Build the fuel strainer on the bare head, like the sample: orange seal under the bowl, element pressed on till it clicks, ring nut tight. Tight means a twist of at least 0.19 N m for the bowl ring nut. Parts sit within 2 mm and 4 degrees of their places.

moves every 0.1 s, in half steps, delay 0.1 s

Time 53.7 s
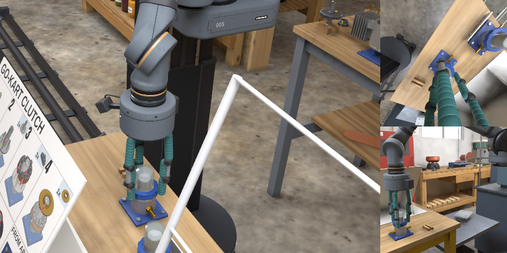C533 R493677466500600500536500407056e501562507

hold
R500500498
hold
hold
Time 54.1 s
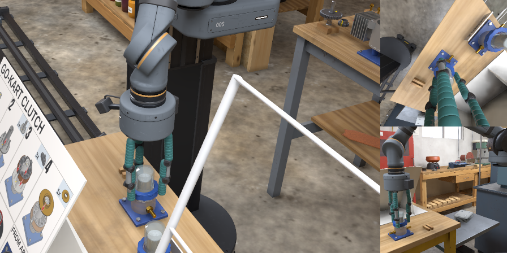C533 R493677466500600500536500407056e501562507

hold
hold
hold
R498500498
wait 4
R498502498500506500500
R498502498500522500500
R498504498498546500500
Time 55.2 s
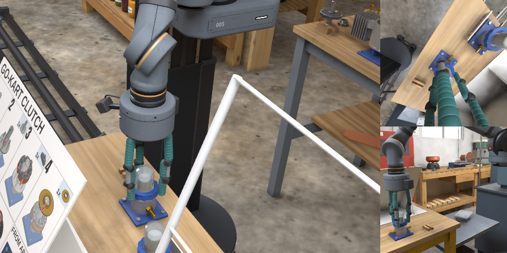C533 R493677466500600500529500404056e501562507

R498504498500574500500
R498504498500594500500
R498504498500600500500
R498504498500602500500
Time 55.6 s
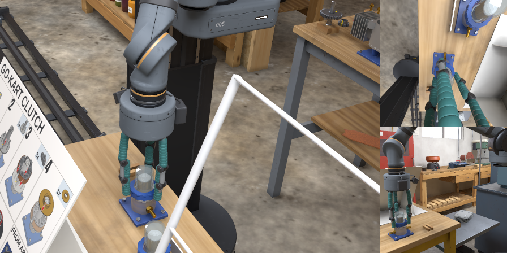C533 R494677466500600500457500410056e502562506

R498504498500602500500
R498504498500602500500
R498504498500602500500
R498504498500602500500
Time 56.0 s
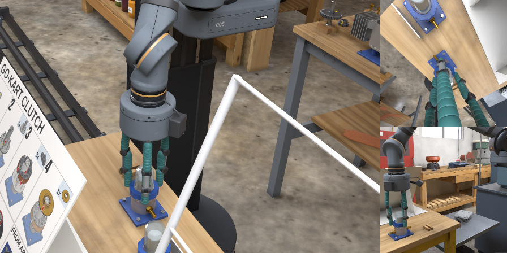C533 R494678466500600500410500456056e503562506

R498504498500600500500
R498504498500600500500
R498506498500602500500
R498504498500602500500
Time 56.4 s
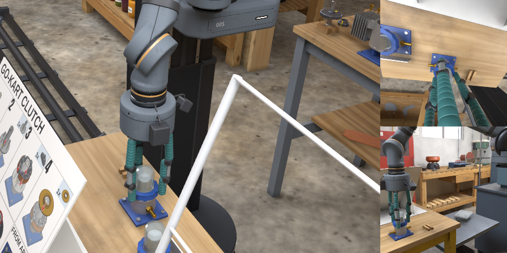C533 R494678466500600500404500530056e505562506

R498504498500602500500
R498504498500602500500
R498504498500602500500
R498506498500602500500
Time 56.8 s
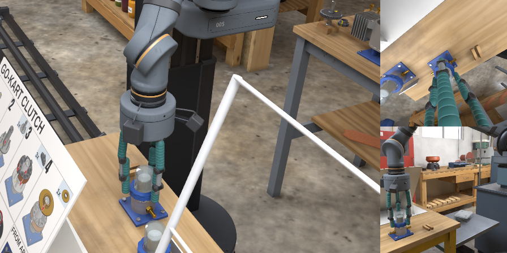C533 R494678466500600500460500592056e507563506

R498504498500576500500
R498504498500534500500
hold
hold
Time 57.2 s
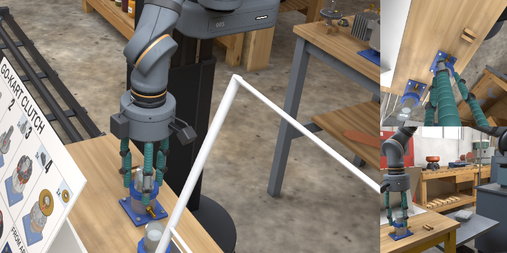C533 R494678466500600500484500599056e508564506

R498504498500504500500
R498504498500518500500
R500504500500536500500
R500504500500566500500
